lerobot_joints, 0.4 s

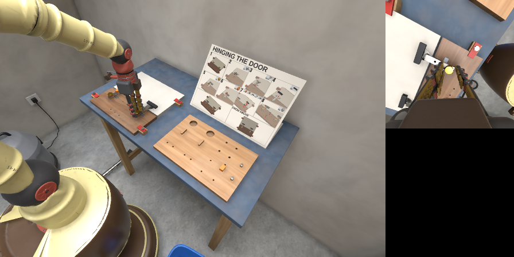R joints -13 -8 29 108 0 51 73, 459 97 40, 0 0 -100, -87 -49 0, 34. Torso joints 58. Base. Camera 127 -486 642, 52 40 -76, 63 -78 2
{"j1.pos": -12.7, "j2.pos": -7.7, "j3.pos": 29.2, "j4.pos": 107.6, "j5.pos": -0.2, "j6.pos": 50.9, "j7.pos": 73.3, "grip.pos": 25, "t1.pos": 58.3, "forward.pos": 0.0, "left.pos": 0.0, "turn_left.pos": 0.0}

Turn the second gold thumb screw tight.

{"j1.pos": -12.8, "j2.pos": -7.7, "j3.pos": 29.2, "j4.pos": 107.7, "j5.pos": -0.3, "j6.pos": 50.7, "j7.pos": 20.0, "grip.pos": 25, "t1.pos": 58.3, "forward.pos": 0.0, "left.pos": 0.0, "turn_left.pos": 0.0}
